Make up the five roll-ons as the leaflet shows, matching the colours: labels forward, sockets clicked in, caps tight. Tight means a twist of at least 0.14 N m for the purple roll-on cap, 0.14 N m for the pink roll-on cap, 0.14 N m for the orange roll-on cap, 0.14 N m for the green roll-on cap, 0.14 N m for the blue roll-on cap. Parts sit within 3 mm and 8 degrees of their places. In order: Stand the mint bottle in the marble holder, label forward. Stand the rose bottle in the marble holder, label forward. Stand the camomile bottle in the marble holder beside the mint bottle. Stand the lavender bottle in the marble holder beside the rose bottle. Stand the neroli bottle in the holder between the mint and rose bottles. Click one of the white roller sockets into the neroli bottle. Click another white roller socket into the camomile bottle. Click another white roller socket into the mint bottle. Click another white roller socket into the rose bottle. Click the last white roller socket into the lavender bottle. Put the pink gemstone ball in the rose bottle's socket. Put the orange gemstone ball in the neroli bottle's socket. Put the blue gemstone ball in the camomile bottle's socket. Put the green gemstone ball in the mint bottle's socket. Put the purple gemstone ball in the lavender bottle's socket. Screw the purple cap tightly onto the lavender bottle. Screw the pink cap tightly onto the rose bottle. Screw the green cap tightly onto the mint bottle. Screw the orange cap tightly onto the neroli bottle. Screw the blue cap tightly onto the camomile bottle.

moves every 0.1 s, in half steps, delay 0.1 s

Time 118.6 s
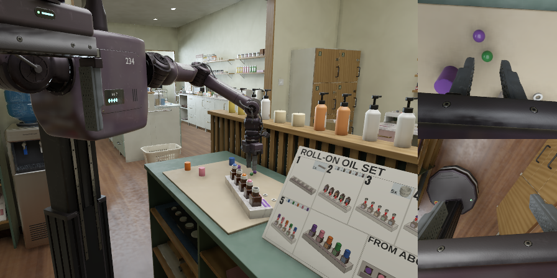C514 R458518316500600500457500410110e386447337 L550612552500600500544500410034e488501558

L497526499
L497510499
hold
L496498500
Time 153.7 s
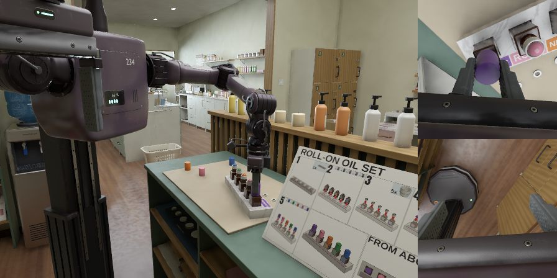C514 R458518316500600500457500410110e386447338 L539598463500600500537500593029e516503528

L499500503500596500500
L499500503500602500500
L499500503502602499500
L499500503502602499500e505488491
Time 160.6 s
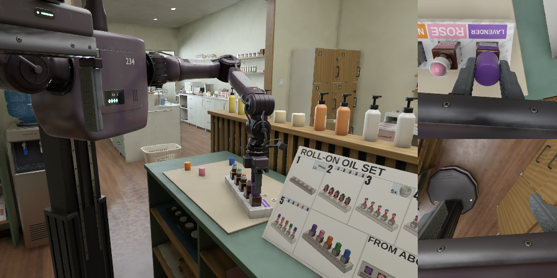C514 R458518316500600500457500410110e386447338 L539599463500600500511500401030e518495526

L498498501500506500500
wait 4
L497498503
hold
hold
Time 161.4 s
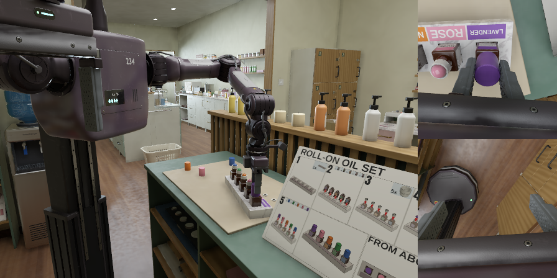C514 R458518316500600500457500410110e386447338 L539599463500600500507500400029e518495526

hold
L496498501500502500515
hold
hold
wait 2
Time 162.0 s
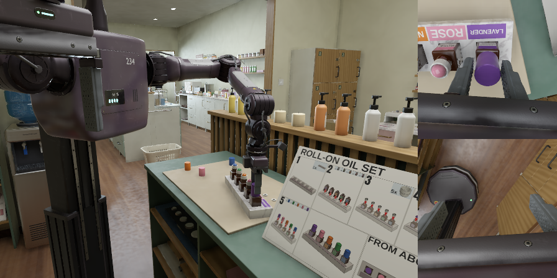C514 R458518316500600500457500410110e386447338 L539599464500600500506500400043e518495526

L499498503
L501484502
L499456503
L493434509e490470517
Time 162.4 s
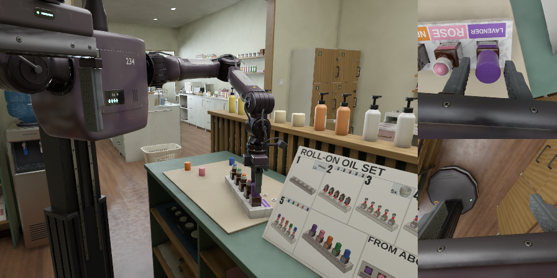C514 R458518316500600500457500410110e386447338 L539596464500600500506500400044e518495526

L484420526
L470438550
L457478577
L451508593
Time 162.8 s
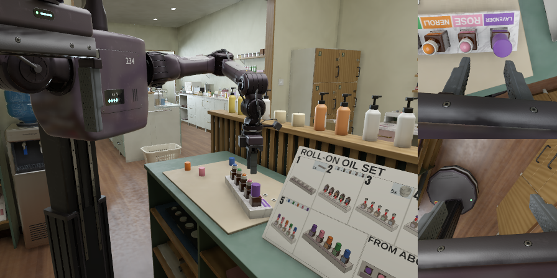C514 R458518316500600500457500410110e386447337 L535582471501600500506500400044e512489535

L448518596
L448520596
L448520596
L446520592
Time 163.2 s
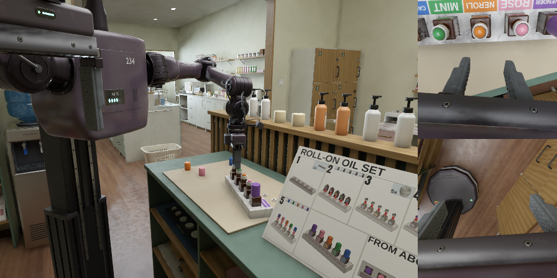C514 R458518316500600500457500410110e386447337 L525586490500600500506500400044e495496554

L447520590
L448518592e393508538
L447518594e391484530
L448518596e395472518
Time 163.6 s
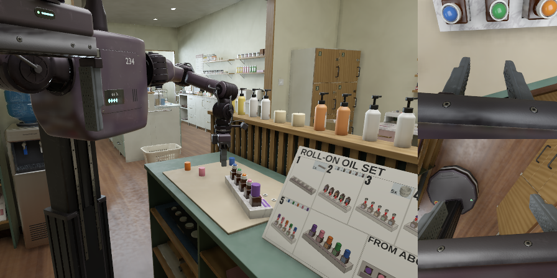C514 R458518316500600500457500410110e386447337 L512591513500600500506500400044e470501565

L449518595e399476510
L449518593e401482500
L448520592e407480494
L448520592e420482489
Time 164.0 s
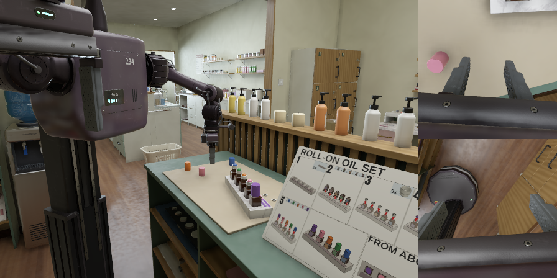C514 R458518316500600500457500410110e387447338 L501595535500600500506500400044e446495568

L450522591e437484486
L455526578e454492488
L469530553
L481524529
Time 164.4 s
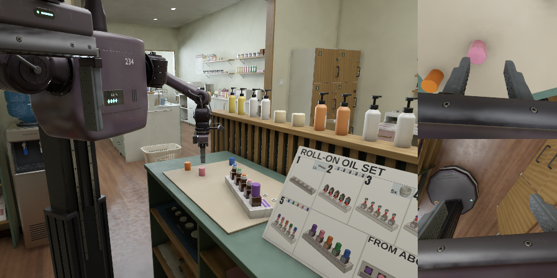C514 R458518316500600500457500410110e387447338 L492600551500600500506500400044e431492565

L494510511
hold
L497498499
hold
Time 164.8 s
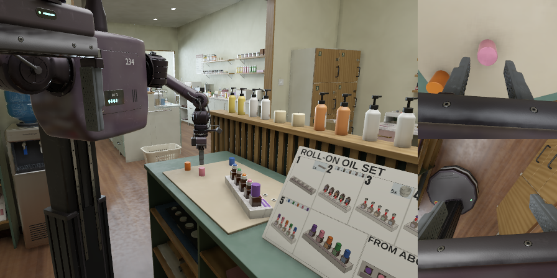C514 R458518316500600500457500410110e387447338 L490603555500600500506500400044e430492565

L498510501
L501532502
L503546501e524520508
L501548502e522522506
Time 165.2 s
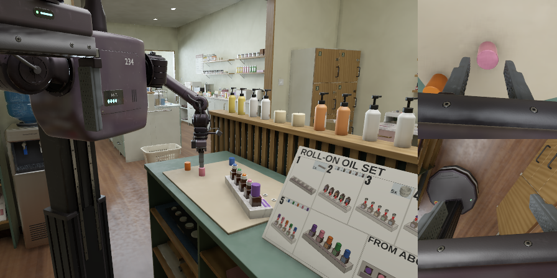C514 R458518316500600500457500410110e387447338 L490607555500600500506500400044e432493565

L498536501e515518505
L497518499
L497506499
hold
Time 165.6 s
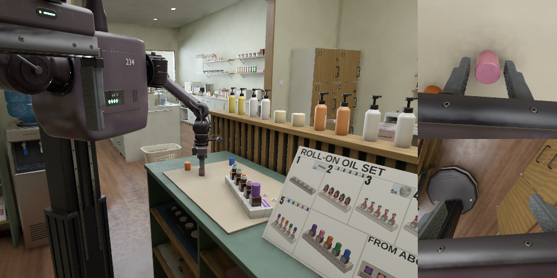C514 R458518316500600500457500410110e387447338 L491615555500600500506500400044e435496566

hold
L500498500500500500477
hold
hold
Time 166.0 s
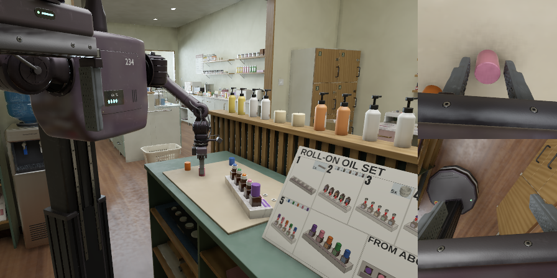C514 R458518316500600500457500410110e387447338 L491615555500600500506500400044e435497566

hold
hold
hold
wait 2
L499472498500498500500
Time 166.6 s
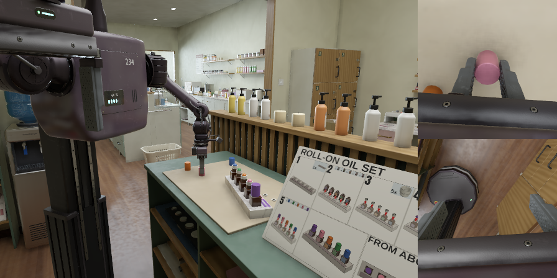C514 R458518316500600500457500410110e387447338 L491615555500600500506500400030e435497566

L502444493500492500500
Re501500497 L508426477500476500500e476488494
L521420460500458500500e488500496
L533438442500436500500e517512504
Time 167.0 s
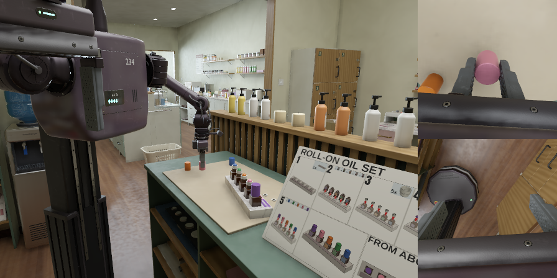C514 R458518316500600500457500410110e387447338 L492605553500600500515500401030e431494565

L541462430500422500500
L546476426500416500500e572508513
L546482426498414501500e586494511
Re500498500 L543486425498414501500e591496507
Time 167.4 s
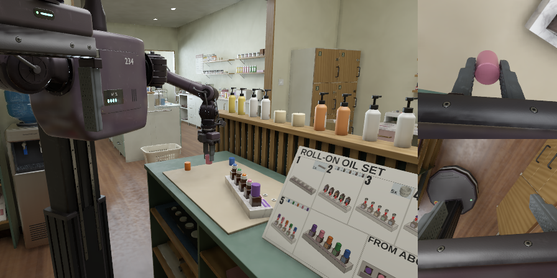C514 R458518316500600500457500410110e387447337 L501594539500600501565500424030e440496567

L543486423500414500500e589512503
L541484424500414500500e588524495
L543484425499414498500e592516487
L542484426500414500500e596508481
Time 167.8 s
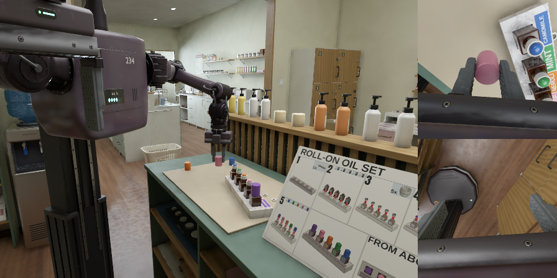C514 R458518316500600500457500410110e387447337 L511591522500600500598500480030e459498567

L543484425498416501500e597502474
L543486425500414500500
L543484425500414500500
L543484425499414498500
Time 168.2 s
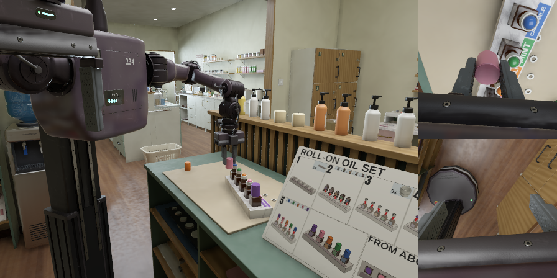C514 R458518316500600500457500410110e387447337 L521588505500600500590500543030e480499562

L542484426499414498500
L542486426498414501500
L541492430498418501500e573492441
L532502444499434498500e556494450
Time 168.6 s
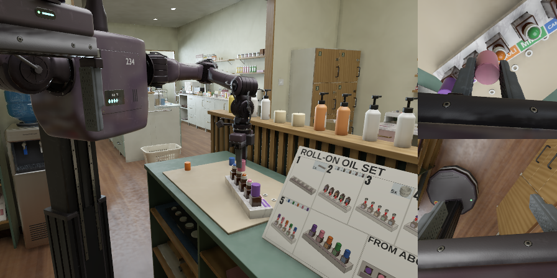C514 R458518316500600500457500410110e386447337 L531585488500600500545500589030e499498551

L522512463499456498500e537500464
L510510483499476498500
hold
L496498501
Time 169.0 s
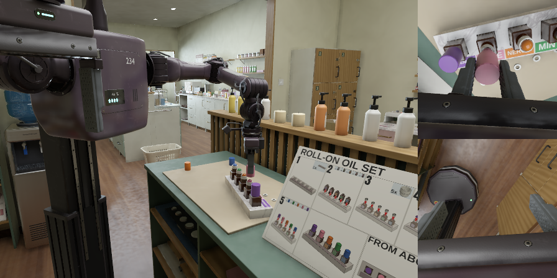C514 R458518316500600500457500410110e386447337 L537587478500600500510500600030e507497543

hold
L498500501500498500500
L498508501501484502500
L496514501500470500500
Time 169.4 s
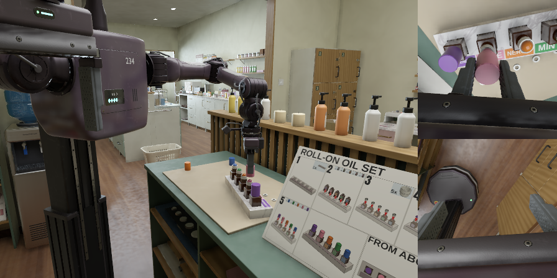C514 R458518316500600500457500410110e386447337 L536587479501600500509500600030e507497543

L496518501500474500500
L496520501500486500500
L497522503
L497526503
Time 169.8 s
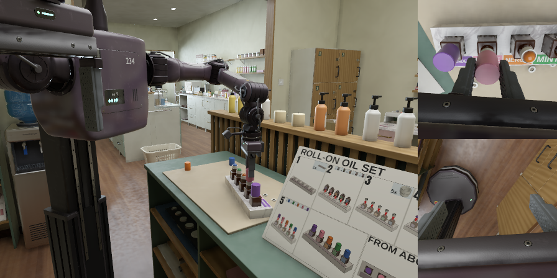C514 R458518316500600500457500410110e386447337 L536590479500600500492500600030e507499542

L498528501
L500526500
L498514501
L498504501
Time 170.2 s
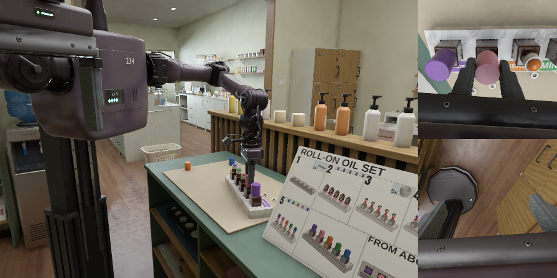C514 R458518316500600500457500410110e386447337 L536597479500600500491500600030e508500541

hold
hold
L499504503500528500500
L499504503500560500500
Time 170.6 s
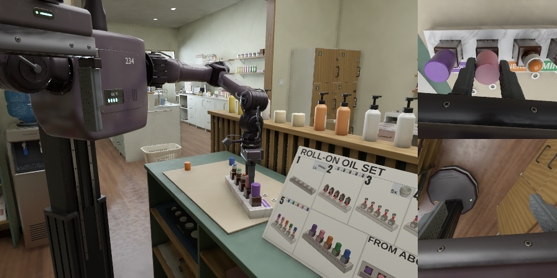C514 R458518316500600500457500410110e386447337 L536597479500600500491500600030e508501541

L499504503500582500500e505492496
L498504501500598500500
L498504501500604500500
L496502501500606500500
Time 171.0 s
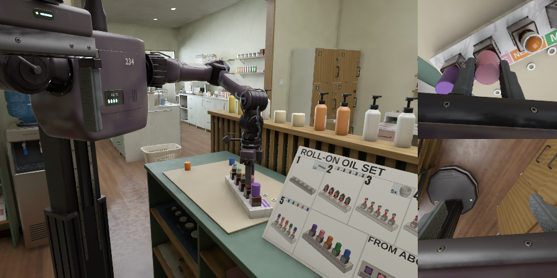C514 R458518316500600500457500410110e386447337 L536597479500600500548500588030e508499541

L496502501500606500500e505490496
L496502501500606500500
L496502501500604500500
L496502501500604500500
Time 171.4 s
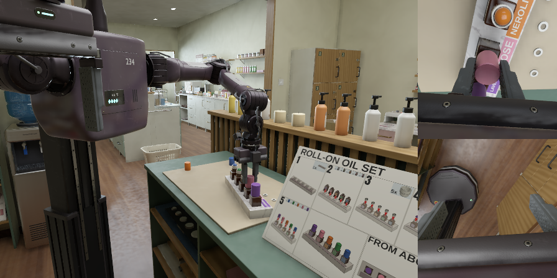C514 R458518316500600500457500410110e386447338 L536597479500600500593500536030e509498540

L496502501500606500500
L496502501500606500500e508494493
L496502501500606500500
L496502501500606500500
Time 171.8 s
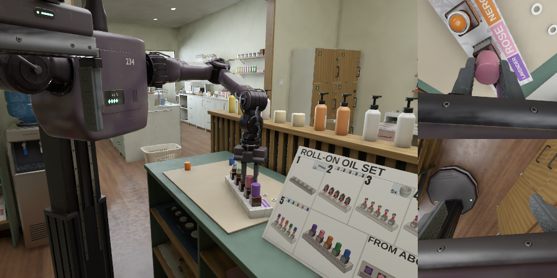C514 R458518316500600500457500410110e386447337 L536597479500600500587499450030e509497540

L496502501500606500500e506492489
L496502501500606500500
L496500501500606500500
L496500501500604500500
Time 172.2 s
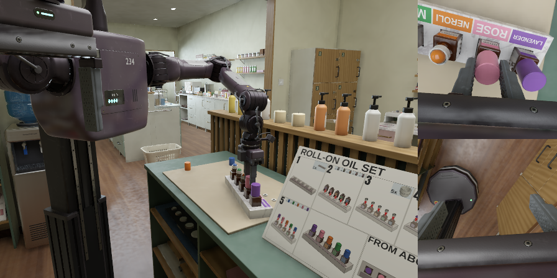C514 R458518316500600500457500410110e386447337 L536597479500600500524500403030e509495540

L497500503500604500500e505492491
L497500503500604500500
L496500501502604499500
L498500501502604499500
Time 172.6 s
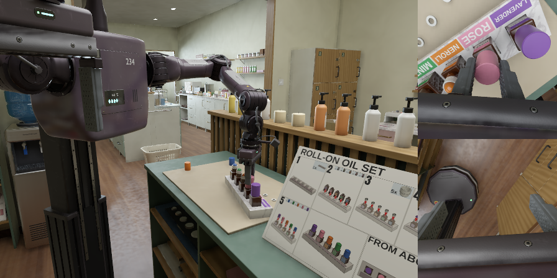C514 R458518316500600500457500410110e386447338 L536597479500600499447500415030e509494539

L499500503500604500500
L499500503500604500500
L499500503500604500500
L499500503500604500500e503508497
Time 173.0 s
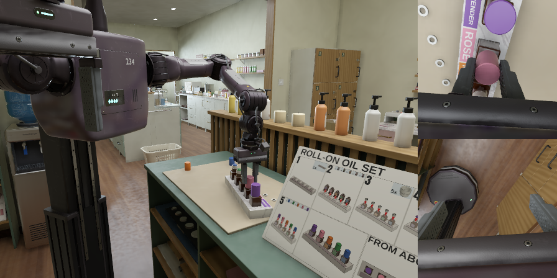C514 R458518316500600500457500410110e386447338 L536598479500600500402500479030e510493539

L499500503500604500500
L499498503500600500500
L498498501502584499500
L498498501502562499500
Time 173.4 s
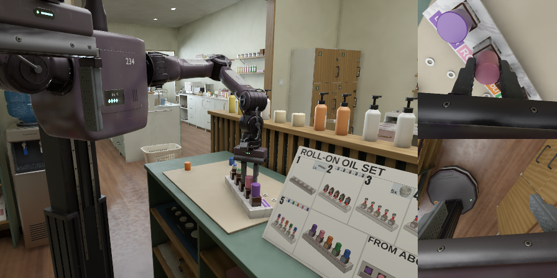C514 R458518316500600500457500410110e386447337 L536598479500600500417500555030e510494539

L498498501500534500500
hold
hold
L499498503500500500515
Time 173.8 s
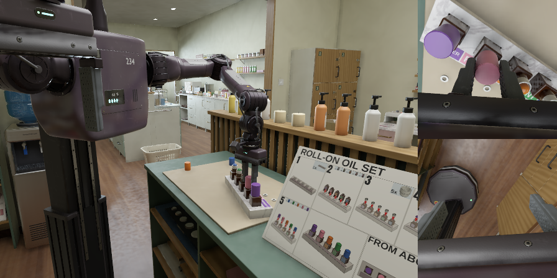C514 R458518316500600500457500410110e386447337 L536598479500600500436500577030e510494539

L499498503500500500509
hold
hold
hold
hold
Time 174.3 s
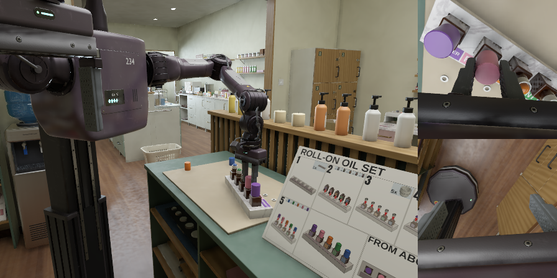C514 R458518316500600500457500410110e386447337 L536598479500600500436500577030e510494539

L498500501499496498500
L497500499499470498500
L498498501500442500500
L498498501500418500500
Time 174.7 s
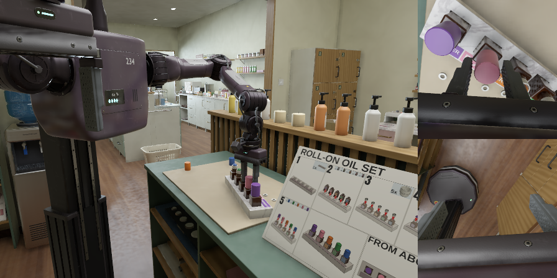C514 R458518316500600500457500410110e386447337 L536598479500600500429500570039e510494539

L498500501500402500500
L498500501500396500500e502502495
L498498501500394500500
L497498499500394500500
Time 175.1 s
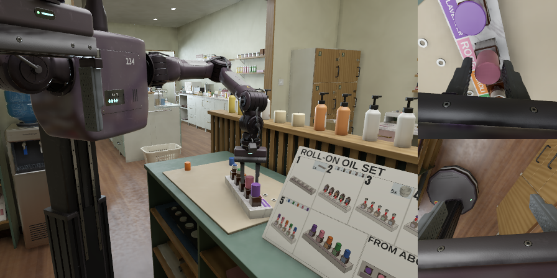C514 R458518316500600500457500410110e386447337 L536598479500600500401500517039e509495539

L496500501500394500500
L499498503500394500500
L499498503499394498500e503502501
L498500501499394498500
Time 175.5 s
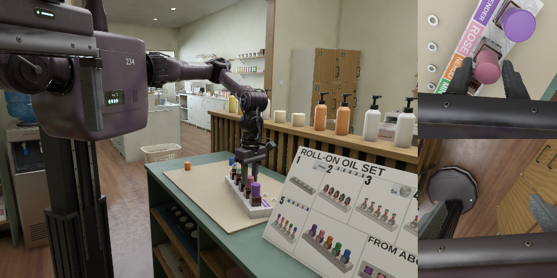C514 R458518316500600500457500410110e386447338 L536598479500600500420500440039e509497540

L498498501500394500500
L496498501500396500500
L498500501500396500500
L498500501500394500500e503504497
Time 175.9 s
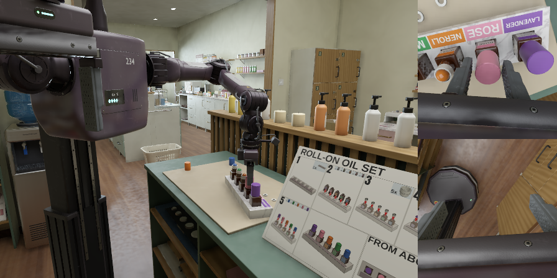C514 R458518316500600500457500410110e386447337 L536598479500600500499500400039e508498541

L498498501500394500500
L498498501500394500500
L498500501500398500500
L498500501500416500500e505498496
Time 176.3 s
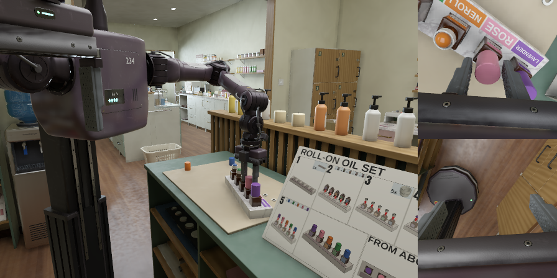C514 R458518316500600500457500410110e386447337 L536598479500600500573500431039e508500541

L498498501500436500483
L498496501500466500500
L496500501500490500500
hold
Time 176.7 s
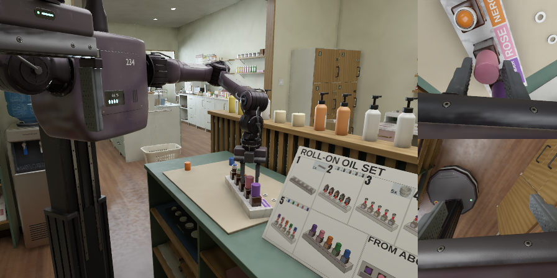C514 R458518316500600500457500410110e386447338 L536597479500600500596500472039e508500541

hold
L498498501
hold
hold
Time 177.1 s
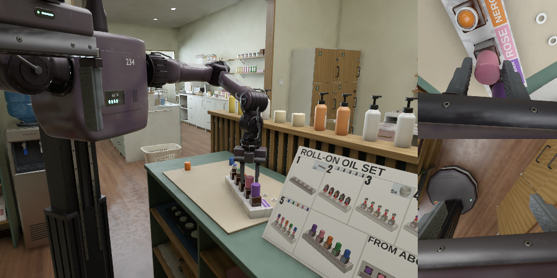C514 R458518316500600500457500410110e386447338 L536598479500600500596500474032e508500541

hold
hold
L498498501500504500500
L498498501500530500490
L498500501500558500500
